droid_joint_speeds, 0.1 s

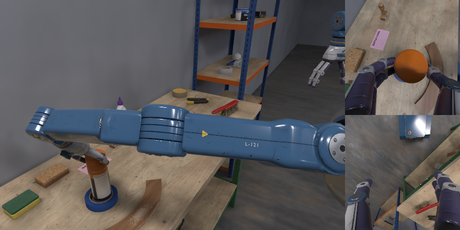R joints 160 0 90 0 -68 -90, 546 -225 1240, 0 0 -100, 0 100 0, 126, tips 0 -75 146, 12 74 147, -12 74 147. L joints 148 77 40 -20 -76 -1, 456 723 1080, 49 -31 -82, -54 -84 0, 57, tips 0 54 145, 12 -21 147, -12 -20 146. Torso joints 816. Camera -250 622 1558, 87 -21 -44, -23 -97 1

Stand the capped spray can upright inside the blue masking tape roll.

[0.01, 0.00, 0.01, 0.00, 0.00, 0.00, 0.00, 0.000, 0.000, 0.000, 0.000, 0.000, 0.000, 0.000, 0.000, 0.000, 0.03, 0.04, 0.04, -0.05, 0.03, 0.00, 0.66, 0.000, 0.000, 0.000, 0.000, 0.000, 0.000, 0.000, 0.000, 0.000, 0.000]
